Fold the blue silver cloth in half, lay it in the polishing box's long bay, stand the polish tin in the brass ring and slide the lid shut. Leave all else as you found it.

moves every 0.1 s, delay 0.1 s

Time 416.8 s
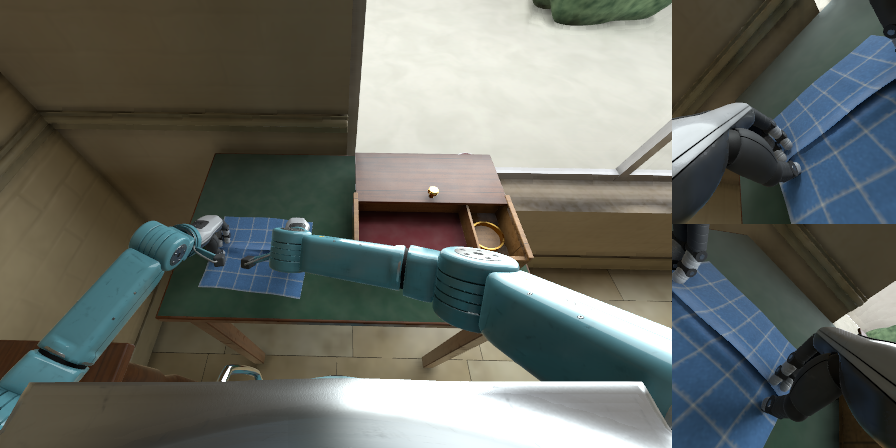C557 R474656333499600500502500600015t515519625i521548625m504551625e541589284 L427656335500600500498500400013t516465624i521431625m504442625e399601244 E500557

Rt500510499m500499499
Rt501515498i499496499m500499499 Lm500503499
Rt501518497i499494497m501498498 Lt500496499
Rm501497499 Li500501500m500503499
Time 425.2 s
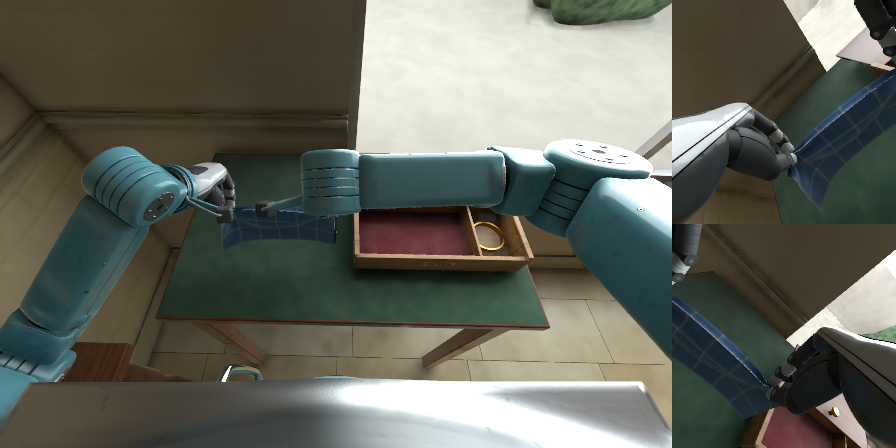C557 R493609330499600504501496600000t515532624i521546624m503544624e565563303 L447609329500600503498503400000t517454622i521440624m503452624e400597258 E500557

R532499492 L532500492502500500500
R533499491502500499500 L532499491
R534499491e532495491 L533499491502500500500
R534500491501500500500e533494489 L534500491
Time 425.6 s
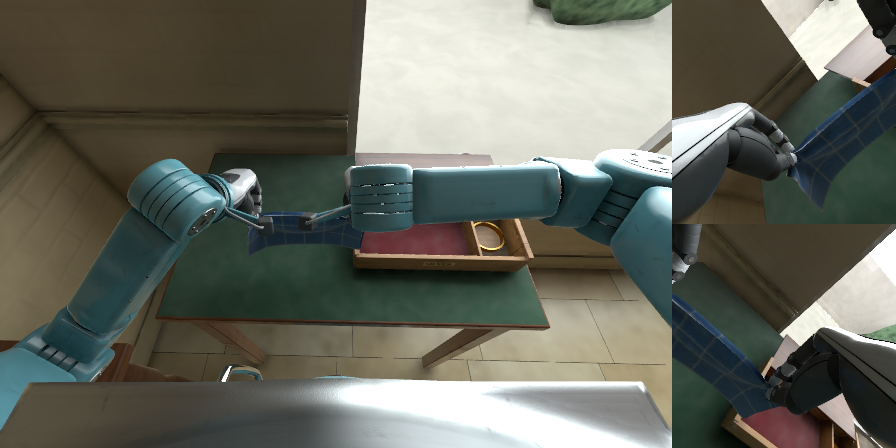C557 R507608327500600506501494600000t515532624i521546624m503544624e579564300 L460608326500600506498506400000t517454622i521440624m503452624e408600261 E500557

R534499492501500500500e534495487 L535501492502500500500
R534499492502500500500e534495484 L536501493
R535499493 L536501493502500500500
R538500492502500500500 L538501493
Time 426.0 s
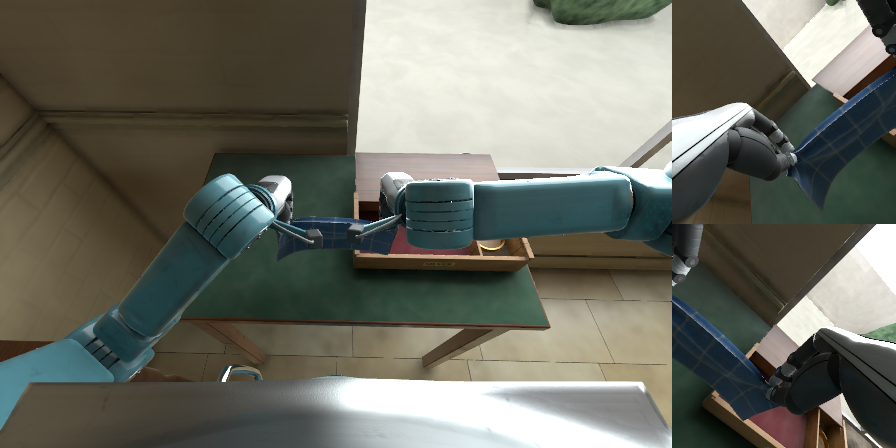C557 R521608323499600509501491600000t515532624i521546624m503544624e593561294 L475609322500600508499508400000t517454622i521440624m503452624e420603264 E500557

R540502491 L540501492502500500500
R541504491502501499500 L542501492502500500500
R542504493e536488466 L543502492502500500500e531499505
R541504493502500500500e535485463 L542504492502500499500
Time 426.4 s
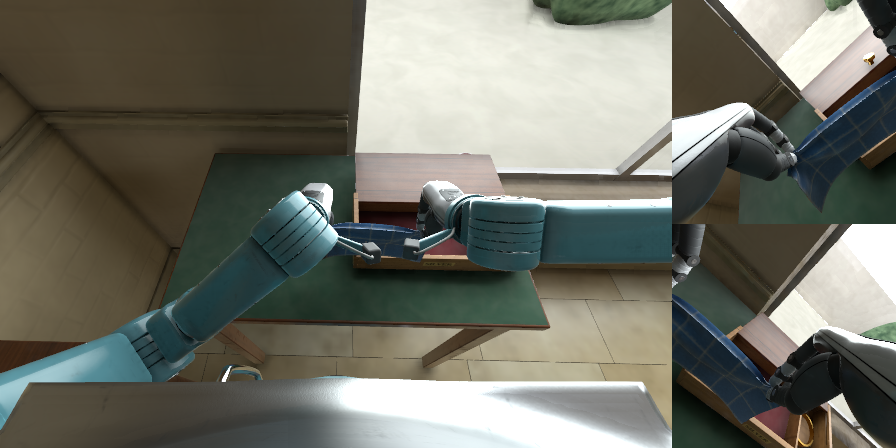C557 R538609320500599512501488599000t515532624i521546624m503544624e609559282 L492609319500599511499511401000t517454622i521440624m503452623e433604266 E500557

R540505493e532485460 L540505493502500499500
R536505493502500500500e526487462 L536505493502501500500e521494508
R532505494 L531504495502501500500e514489516
R526505496501500500500 L524505497e509489516
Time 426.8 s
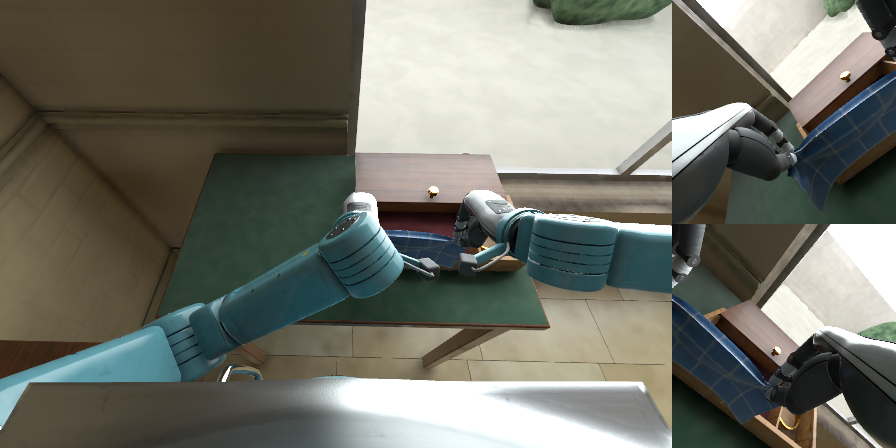C557 R554611317500599514501486599000t515532624i521546624m503544624e622552266 L508611316500599514498514401000t517454622i521440624m503453623e445602268 E500557

R521506497501500500500 L519505497501500499500e508491513
R515507498 L515506497e506494509
R512507498501500500500 L512508498501500500500e504495506
R510508499 L509509499e502496504
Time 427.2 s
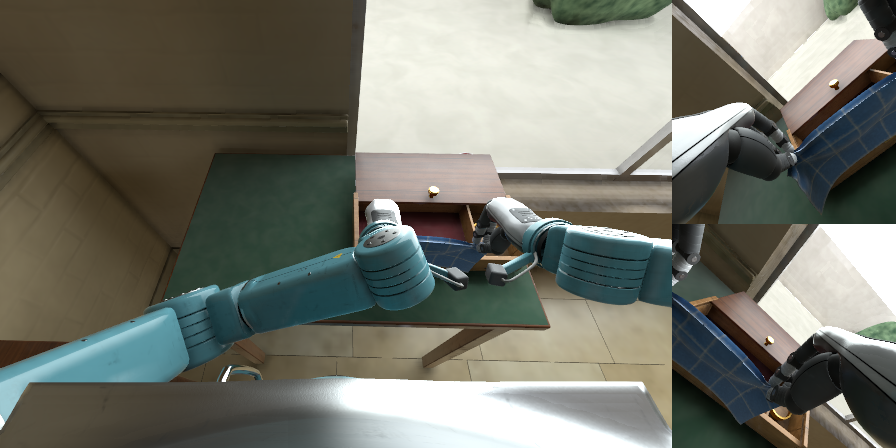C557 R562613316500599516501484599000t515532624i521546624m503544624e627549256 L516613315500599516499516401000t517454622i521440624m503453623e449598274 E500557

R509510499501500500500 L507510499e501497503
R507511500 L506511500e500498503
R506510501 L505511500501500499500e499498504
R504509501 L504509500e499498504
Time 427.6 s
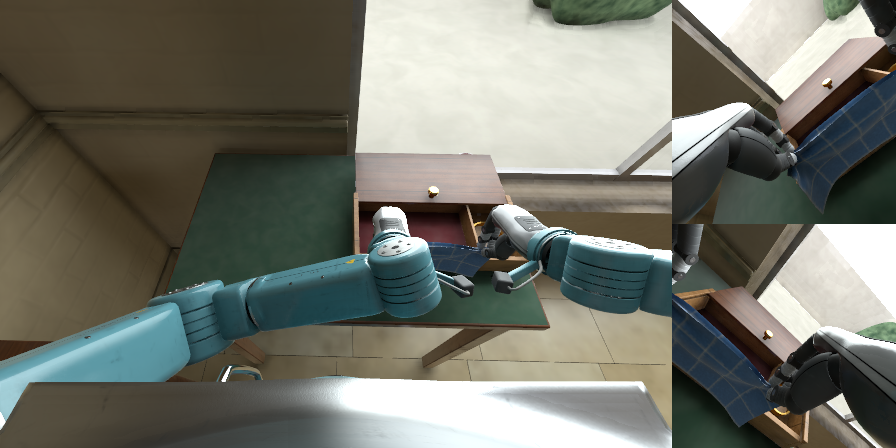C557 R566618316500599517501483599000t515532624i521546624m503544624e628549253 L519618315500599517499517401000t517454622i521440624m503453623e449597275 E500557

R502509500501500500500 L502509500e499498504
R501508500 L501508500e498497504
R501506500 L501507500e498497504
Le499498503
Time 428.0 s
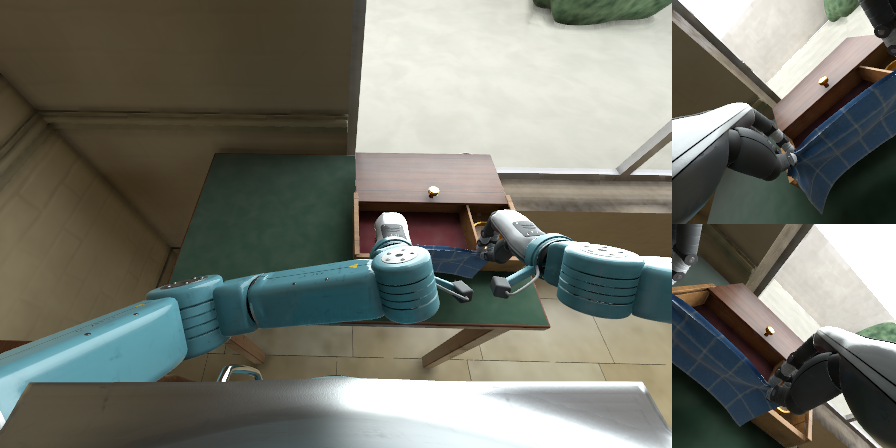C557 R567621316500598518501482598000t515532624i521546624m503544624e628550253 L520622315501598518499518402000t517454622i521440624m503453623e449596277 E500557

hold
R500500500
hold
hold
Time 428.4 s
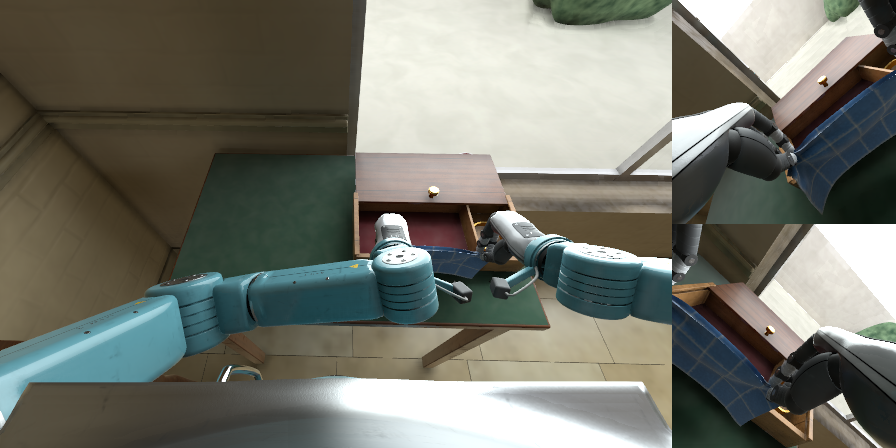C557 R567621316500598518501482598000t515532624i521546624m503544624e628550253 L521622315501598517499517402000t517454622i521440624m503453623e448596278 E500557

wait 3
R500502501 L500502500500500501500
R500504502 L500504501e499496505
R500506503 L500505503e498494508
R500507504 L500506504e497495507
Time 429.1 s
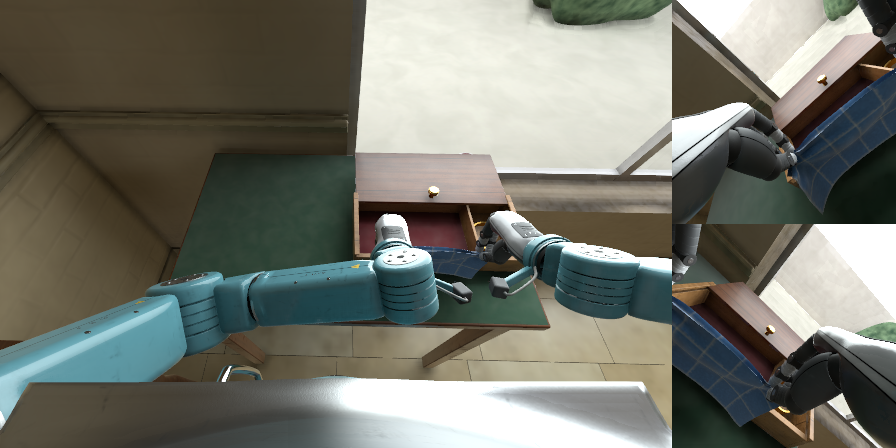C557 R567622316500598518501482598000t515532624i521546624m503544624e628550253 L521623315500598517499517402000t517454622i521440624m503453623e448595278 E500557

R500508506 L500507504e498496506
R500508507 L501508505e498495506
R500508508 L501508506e498495506
R499507509 L500508508e498494507
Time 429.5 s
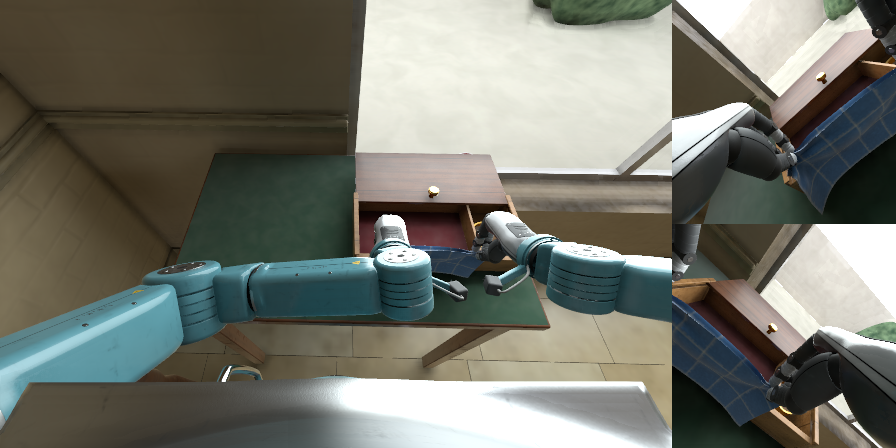C557 R567626319500598518501482598000t515532624i521546624m503544624e627552255 L521626317500598517499517402000t517454622i521440624m503453623e448593281 E500557

R500507511501501499500 L500507510500501500500e498492510
R501507514 L500506513501501500500e498490511
R501507515502500500500 L500506515502500500500e499492508
R500506516 L500506516502500500500e500495504
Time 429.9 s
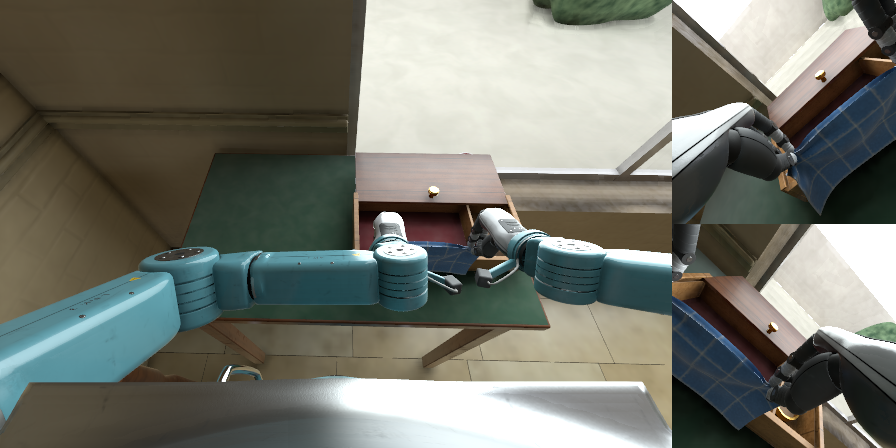C557 R567629323501598518502482598000t515532624i521546624m503544624e625554259 L521629321500598518498518402000t517454622i521440624m503453623e447590285 E500557

R499507514502500500500 L500507515502500500500e500498502
R500508514503500500500 L500508514502500500500e500499501
R500509513503500500500 L500509513503500500500e501500501
R500509513503500500500 L500509513503500499500
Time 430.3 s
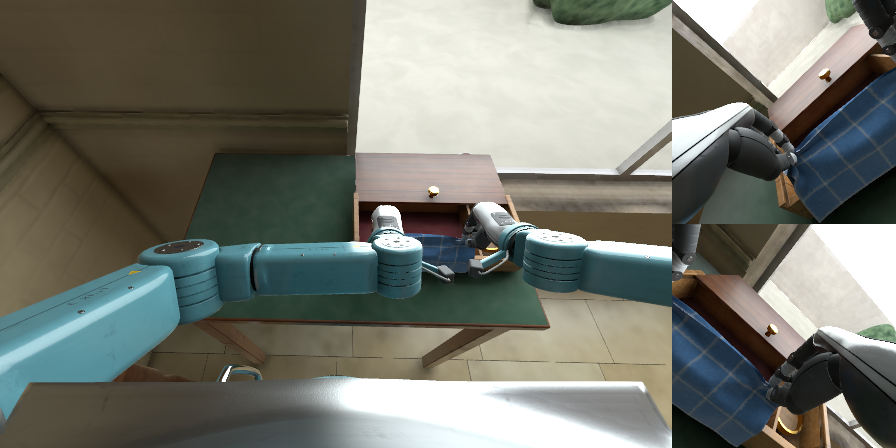C557 R567632330500598522501478598000t515532624i521546624m503544624e623557262 L521632328500598521498521402000t517454622i521440624m503453623e447588286 E500557

R500510513503500500500 L500510513503500499500
R501510513503500500500 L500511512503500500500
R501510512503500500500 L501510511504500500500
R501510511504500500500 L501509511504500500500
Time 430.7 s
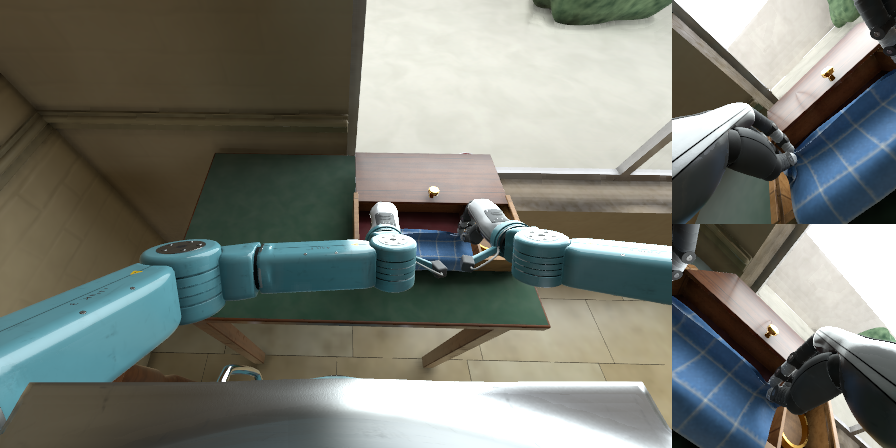C557 R567636335500597526501474597000t515532624i521546624m503544624e621560264 L521636333500597525498525403000t517454622i521440624m503453623e448588286 E500557

R500509510504500500500 L500509511503500500500
R500508509503500500500 L500509510503500500500
R500508508503500500500 L500509509503500500500
R500508508503500500500 L500508508503500500500
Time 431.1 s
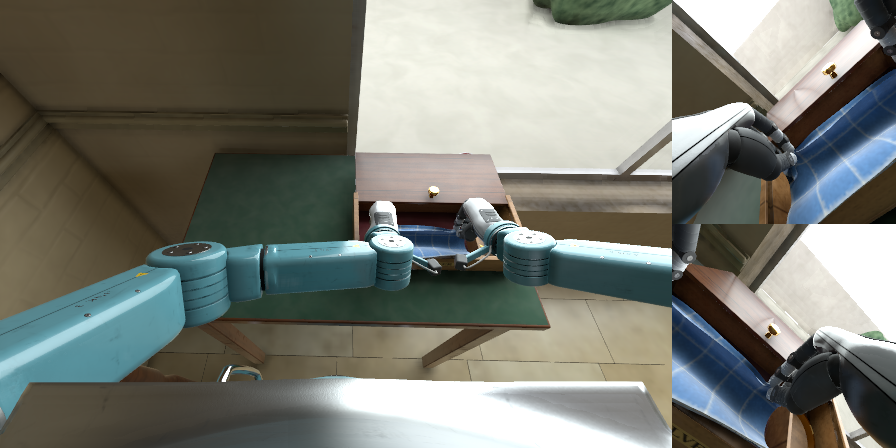C557 R568640340500595530501470595000t515532624i521546624m503544624e619563266 L521640338500595530498530405000t517454622i521440624m503453623e450589285 E500557

R500508507503500500500 L500507507503500499500
R500507506503500500500 L500506506503500499500
R500506505503500500500 L500506504503501500500
R500505504 L500505503
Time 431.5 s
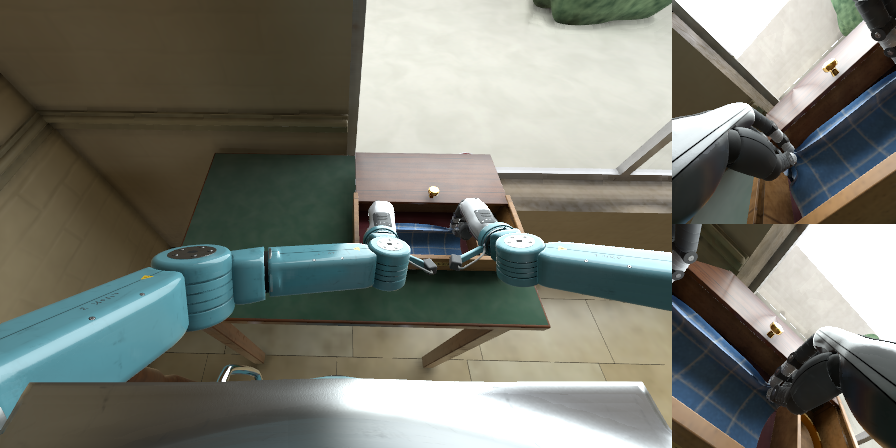C557 R567643343500594534501466594000t515532624i521546624m503544624e617566267 L521643342500594534499534406000t517454622i521440624m503453623e451589284 E500557

R500503502501500500500 L500503502501500500500
hold
hold
hold
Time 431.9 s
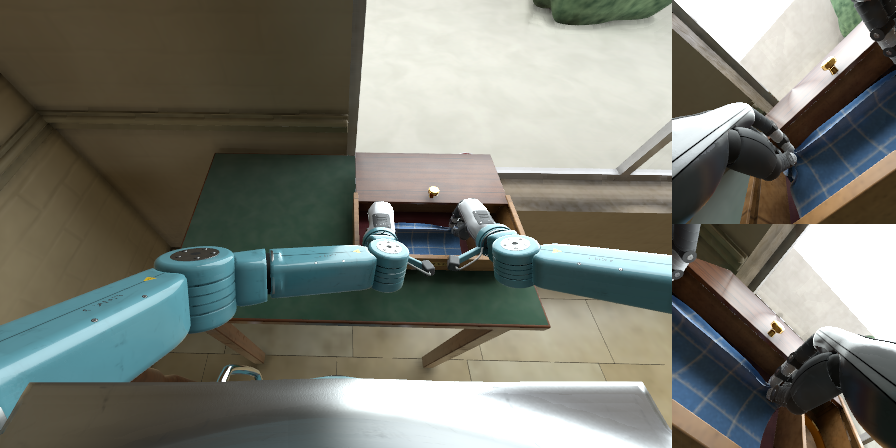C557 R568644344500593536501464593000t515532624i521546624m503544624e616568267 L521644342500593536498536407000t517454622i521440624m503453623e452589284 E500557

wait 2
R500501501 L500501502
R500502502 L499502504501500500500
R500503504501500500500 L499503506
R500504505 L499504507501500500500
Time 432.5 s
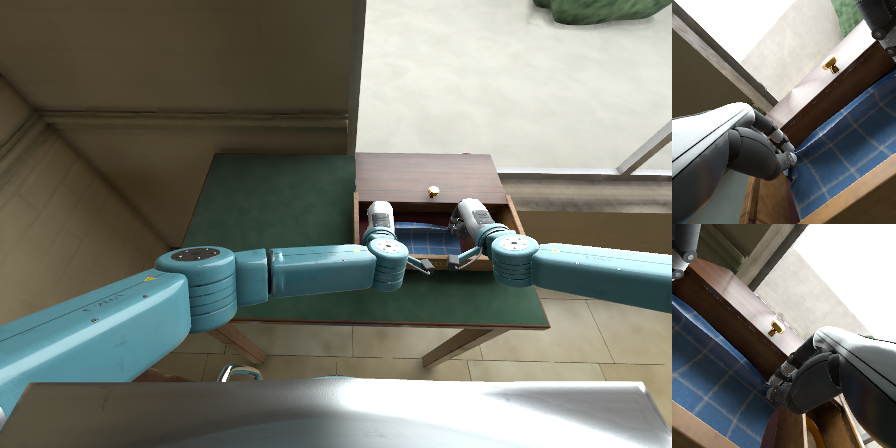C557 R568645345500593536501464593000t515532624i521546624m503544624e616568268 L521645344500593536498536407000t517454622i521440624m503453623e452589284 E500557

R500505506501500500500 L500504507
R500505506 L500505507501500499500
R500505506501500500500 L501505507501500499500
R500506506 L500506507501500500500
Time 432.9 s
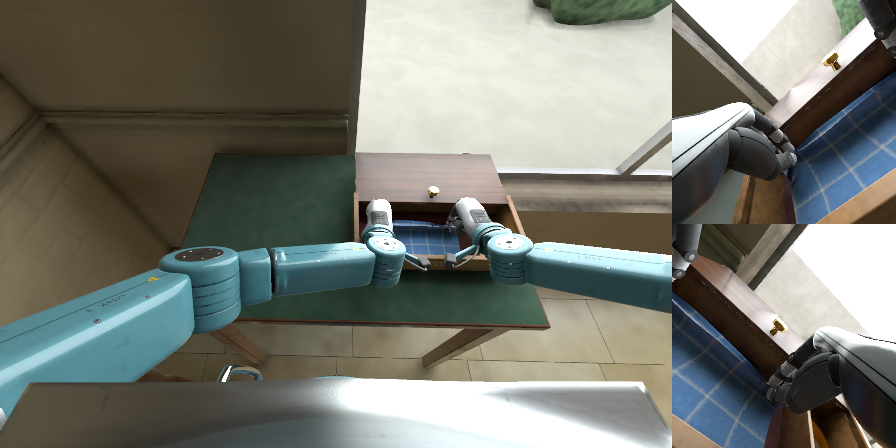C557 R568647347500593538501462593000t515532624i521546624m503544624e614570269 L521647347501593537499537407000t517454622i521440624m503453623e453589284 E500557

R501506505501500500500 L500506507
R500506505 L500506506501500500500
R500505505e496501505 L500504506
R500504504 L500504505
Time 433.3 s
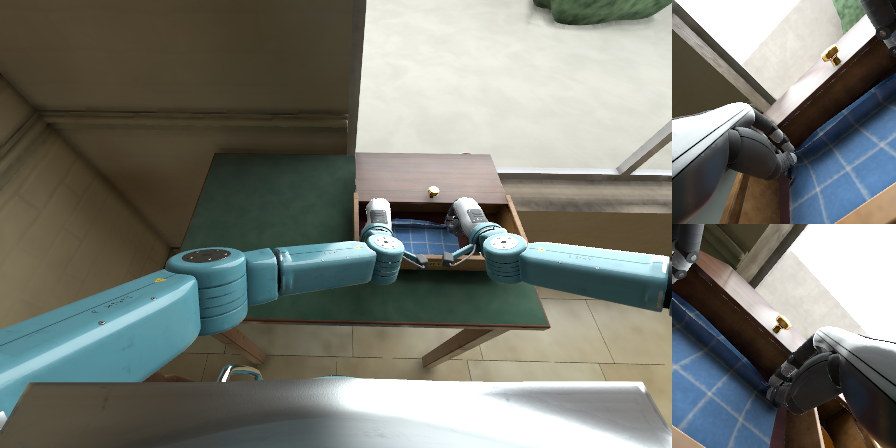C557 R568649350500592539501461592000t515532624i521546624m503544624e612572269 L521649349501592539498539408000t517454622i521440624m503453623e456589283 E500557

R500503503 L500503504
R500503502 L500503502
R500502502 L500502501501500500500
hold
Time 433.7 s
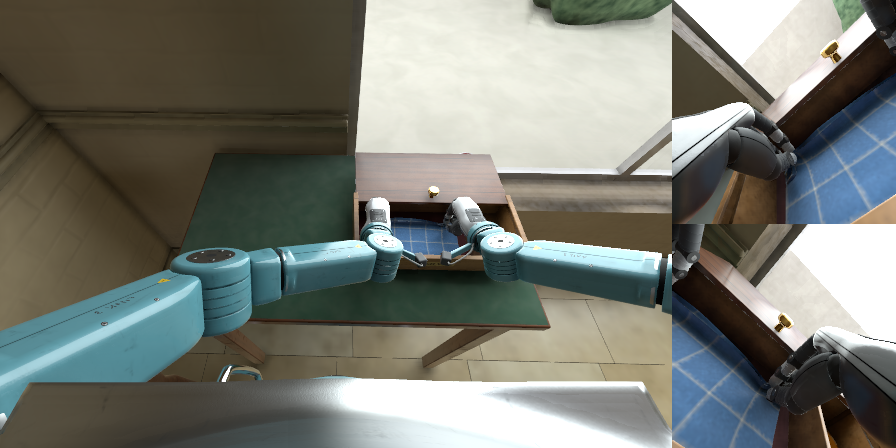C557 R568651351500592539501461592000t515532624i521546624m503544624e611572271 L521651351501592539498539408000t517454622i521440624m503452623e457588283 E500557

hold
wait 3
R500500497t503527490i498484492m502495497 L500499498t501481490i500513495m501505497
R500499494t502517494i499495497m501502499 L499499496t500493496i500507498m501498499
R500499495t500504499i500511501m500512501 L499499496t498509501i500499500m500488501
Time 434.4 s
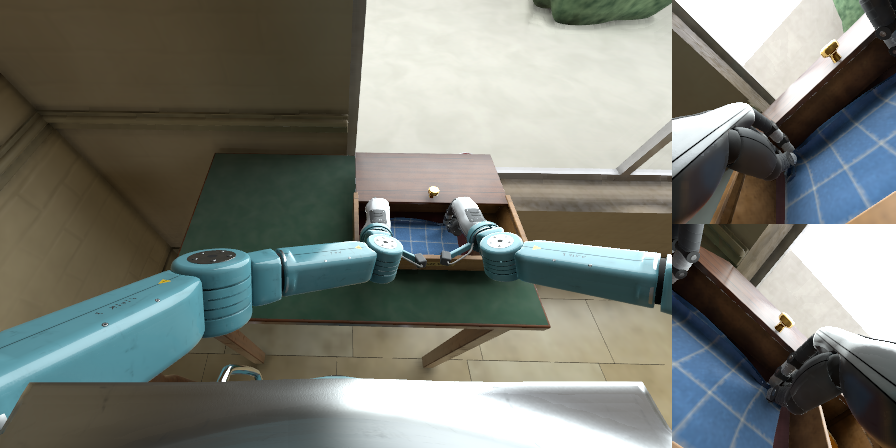C557 R568651351500592539501461592000t515532624i521546624m504544624e611572271 L521651351501592539498539408000t517454622i521440624m503452623e457589283 E500557

R500499498t500497500i500517502m499517501 L500498498t497517502i500495501m501487501
R499499499t500495501i500518502m500515501 L500498499t497519503i500494502m500484502
R500498499i500512500m500512501 L500498500t499513502
R500497499i500504500m500506501 L499497500t500505501i500499501m500495501
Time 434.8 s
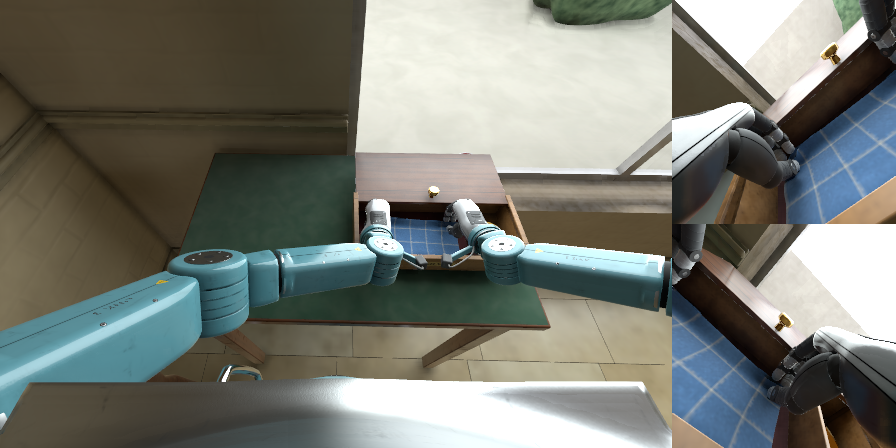C557 R568650349500592539501461592013t515532624i521561626m504559625e612572270 L521650350501592539498539408014t515467624i521436625m504439624e456589283 E500557

R500495499 L500495499
R500492499 L500492499t500499500m500501500
R500490499 L500490499
R500489499 L501488498
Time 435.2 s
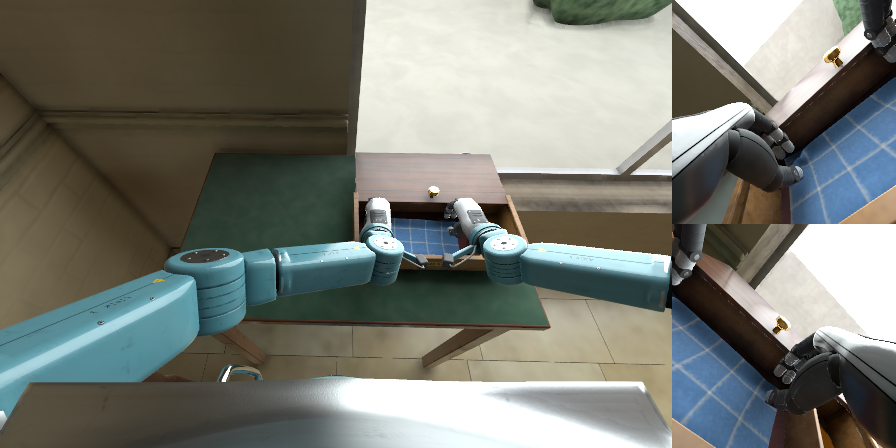C557 R567648349500592539501461592021t515529625i521565626m504565626e613571270 L521648349501592539498539408022t515472625i521435626m504434625e455589283 E500557

R500488499 L501488498
R501487499 L500487498
R501487498 L500487498
R500489498 L500489498
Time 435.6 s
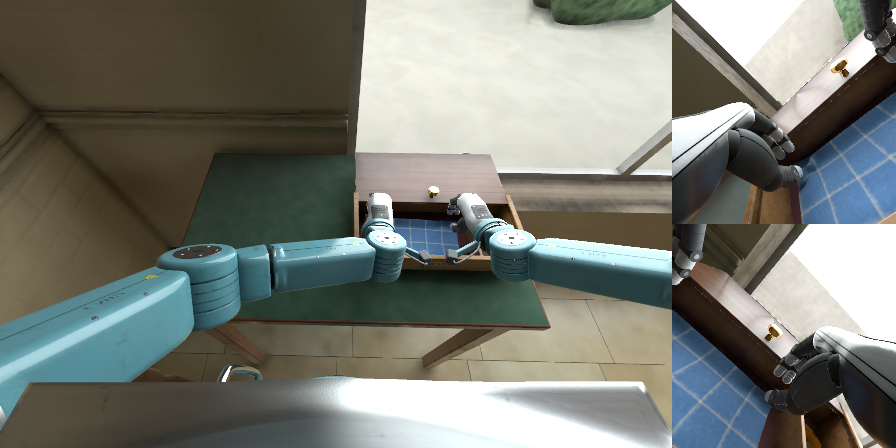C557 R568643348500592539501461592021t515528625i521565626m504565626e615568269 L521643348501592539498539408021t515471624i521435626m504435625e453588285 E500557

R500491499 L499492499
R499494500 L499495499
hold
R500500500
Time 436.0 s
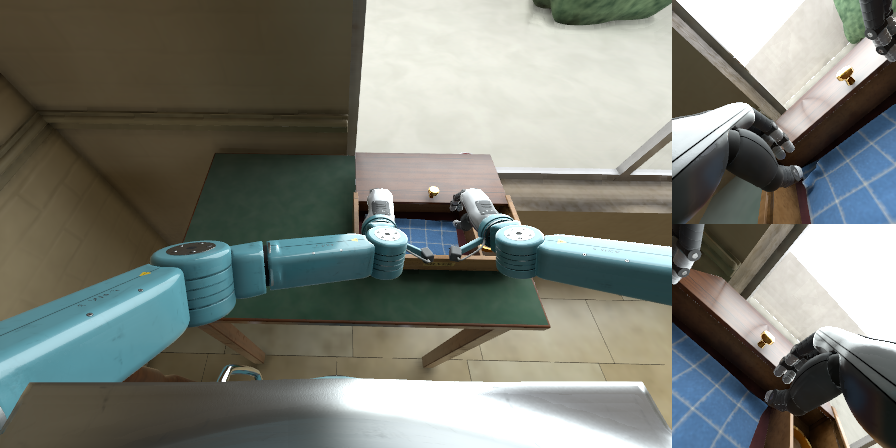C557 R568639348500592539501461592021t515528625i521565626m504565626e616566268 L521639348501592539499539408021t515471624i521435626m504435625e451588286 E500557

hold
Rt500499500i500502500m500501500 Lt500503500i500498500m500498500
R500498500t500493500i500507500m500507500 L500497500499500500500t500508500i500492500m500492500
R500494500499500500500t500487500i500513500m500512500 L500494500498501500500t500513500i500487499m500487500
R500491500498500500500t500483500i500516500m500516500e502491503 L500491501498503500500t500512500i500488500m500488500
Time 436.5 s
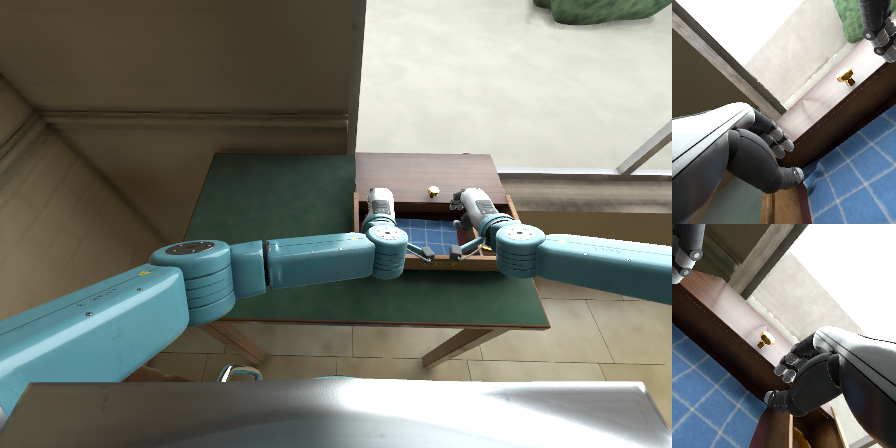C557 R568639348500592538501462592028t515525625i521569626m504569626e617566268 L521638348501592539498539408030t515476624i521431626m504431625e451588286 E500557

R500490500497500500500t500482500i500518500m500517500 L501490500497504500500
R501488501497500500500t500481500i500518500m500518500 L501489500496505500500
R501488501497500500500t500483499i500517499m500517499 L501489500496506500500i500499500
R500487501496500500500 L501488500496507500500e489491510
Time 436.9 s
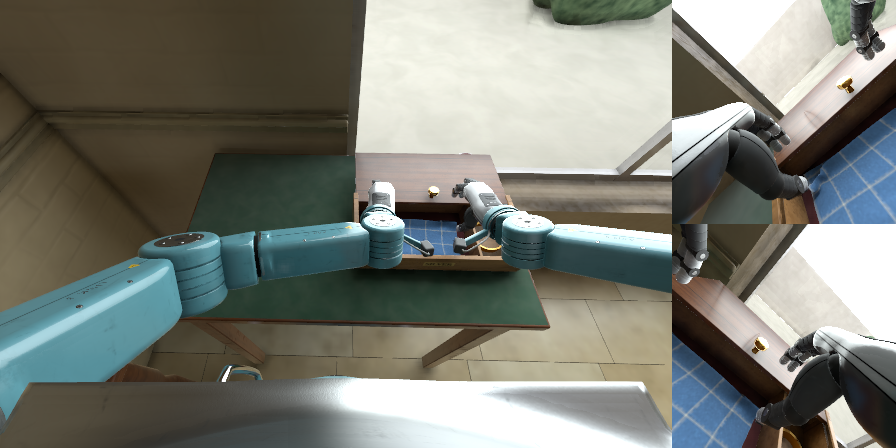C557 R568634348500594535501465594071t515504625i521591626m504590626e618562269 L521634348503594534492534406049t515485624i521421626m504421625e448586288 E500557

R500486501496500500500 L501488500495509501500
R500486502495500500500t500498500m500502500 L501488500495510502500
R500487502495500500500 L501489500495511502500
R499487503495500500500 L501490500495513502500
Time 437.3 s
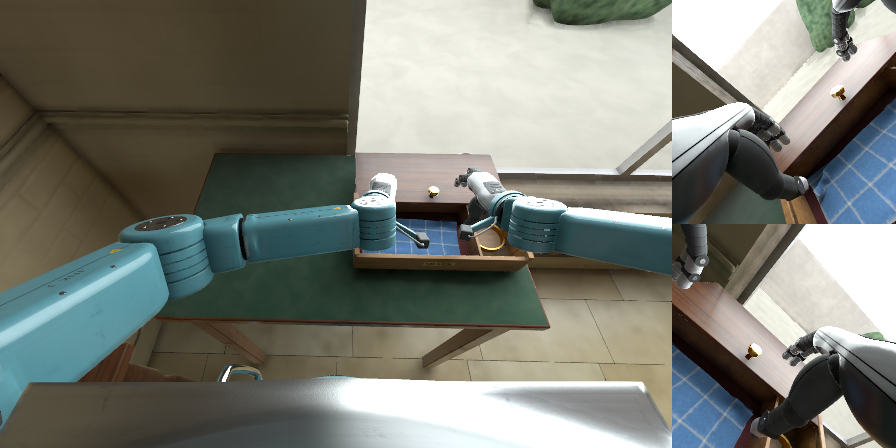C557 R568629348500596529501471596088t515495624i521599625m504598625e619558269 L522629347505596527479528406050t515486624i521421626m504421625e443583292 E500557

R498487503495500500500 L501490501494515503500
R498487505495500500500 L501491500494516503500
R499487505495500500500 L502491500494517503500
R499488506494500500500 L503492500494519503500
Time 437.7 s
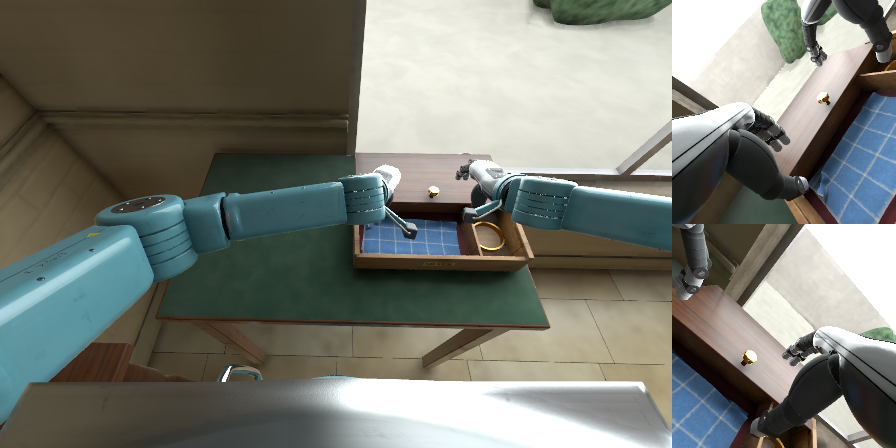C557 R567623349500598522501478598088t515495624i521599625m504599625e619554271 L522625347506598518458519411050t515486624i521421626m504421625e439578296 E500557

R498489506494500500500 L503492500494519504500e495479512
R498491506495500500500 L503494500494519504500
R498493506496500500500 L503495501494518504500
R498494506496500500500 L502496500494517503500
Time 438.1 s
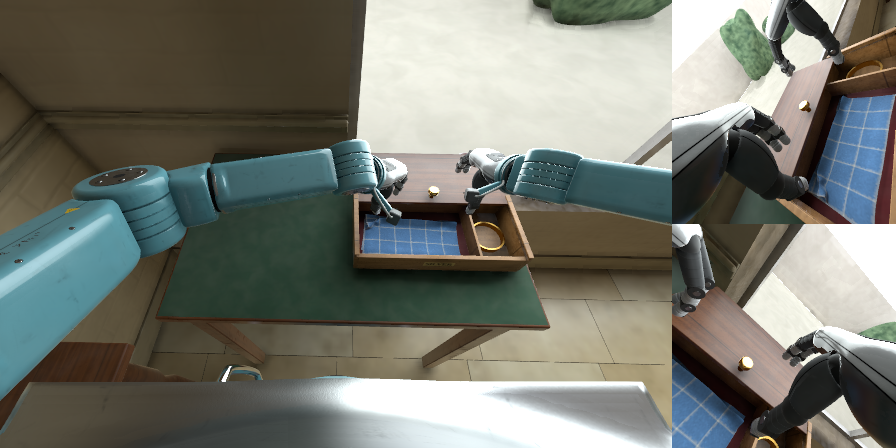C557 R567619352500599514501486599088t515495624i521599625m504599625e618551274 L523622346504600508434509425050t515486624i521421626m504421625e436570300 E500557

R498494506496500500500 L502497500495516503500
R498495505497500500500e497492507 L502498500496513503500
R499496504498500500500e497493506 L502498500497511502500
R500498502498500500500e499498502
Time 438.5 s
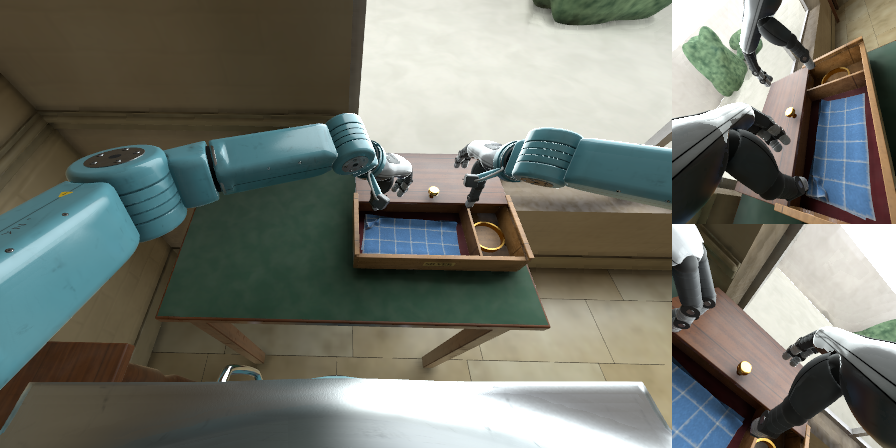C557 R566617354500600509501491600088t515495624i521599625m504599625e617549277 L524621346500600501419501441050t515486624i521421626m504421625e438564303 E500557

Re499500501 L501499500499502500500
hold
hold
B500499500
B504492500
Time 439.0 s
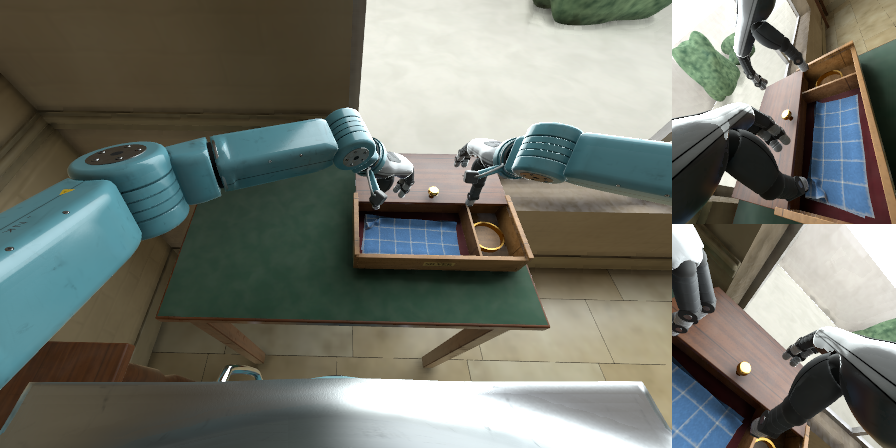C557 R566617354500600507501493600088t515495624i521599625m504599625e616548278 L525621346500600500417500444050t515486624i521421626m504421625e439564303 E500557

B511480500
B518466501
B523457501
B525453500
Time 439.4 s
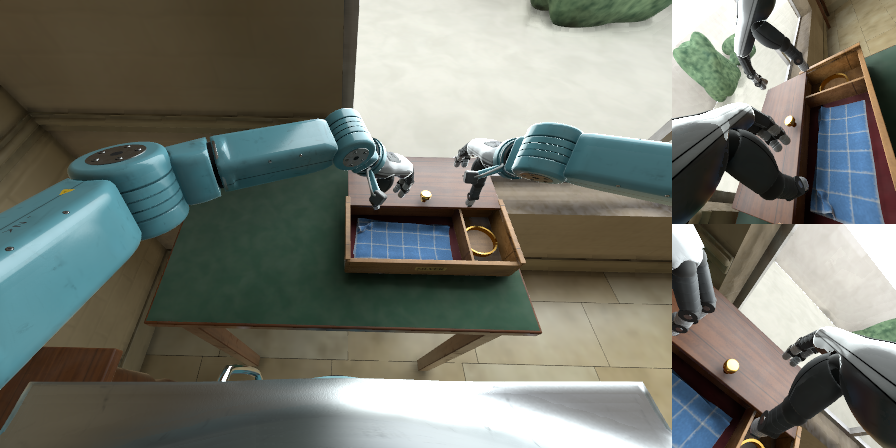C557 R566616354501600507501492600088t515495624i521599625m504599625e617548278 L525621346500600500417500444050t515486624i521421626m504421625e440564303 E500557

B524454500
B520460500
B515472500
B508486500
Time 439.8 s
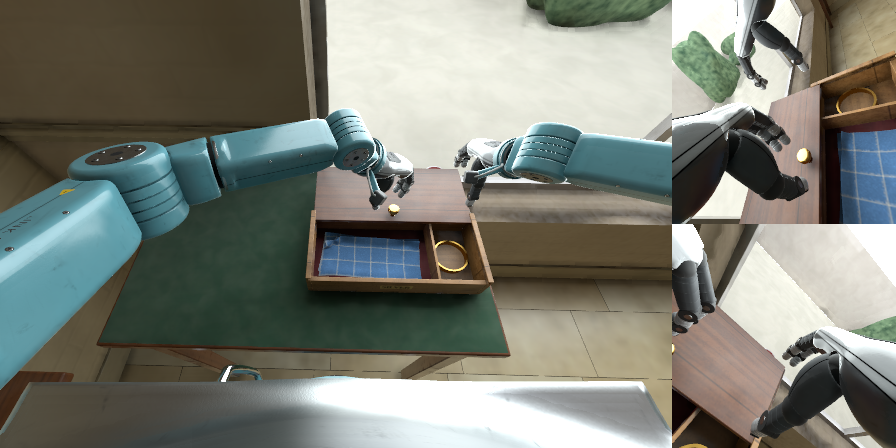C557 R565617354500600507501493600088t515495624i521599625m504599625e616548277 L524621346500600500417500444050t515486624i521421626m504421625e438564303 E500557

hold
hold
hold
hold
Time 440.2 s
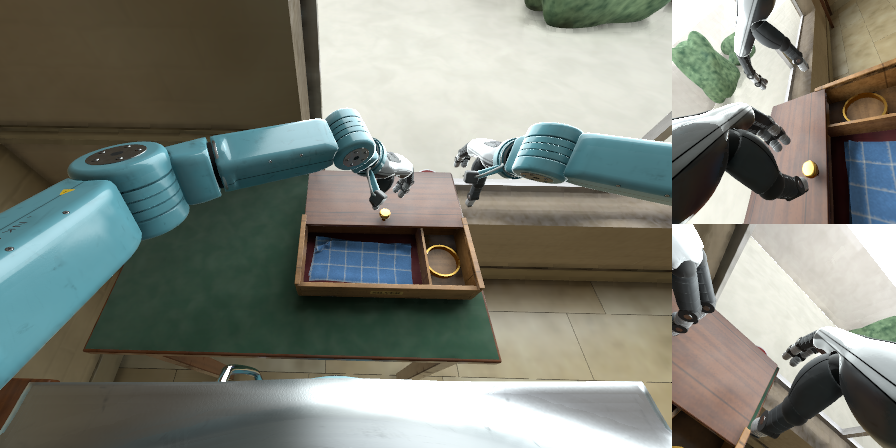C557 R566616354500600507501493600088t515495624i521599625m504599625e617548278 L525621346500600500417500444050t515486624i521421626m504421625e439564303 E500557

R501501501
hold
hold
hold
